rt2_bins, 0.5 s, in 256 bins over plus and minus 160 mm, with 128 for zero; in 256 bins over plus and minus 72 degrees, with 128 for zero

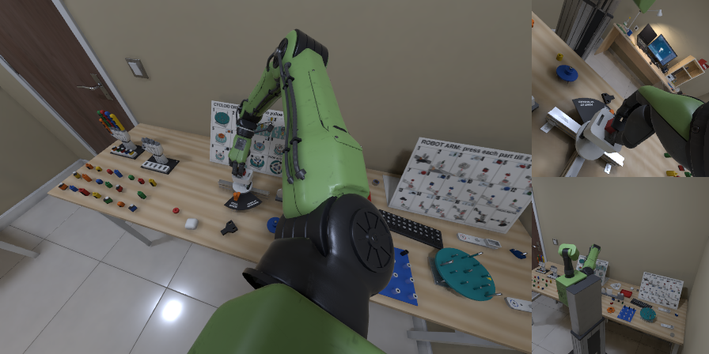R 428 -413 153, 17 7 -98, -28 96 2, 16, tips 15 31 124, 24 62 125, 6 62 125, -10 43 56. Base. Head -58 50. Camera 91 -66 674, 34 -54 -77, -85 -53 0

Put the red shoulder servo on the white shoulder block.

0 128 128 128 128 128 128 181 128 114 131 129 138 130 128 137 130 128 127 130 128 128 128 128 128
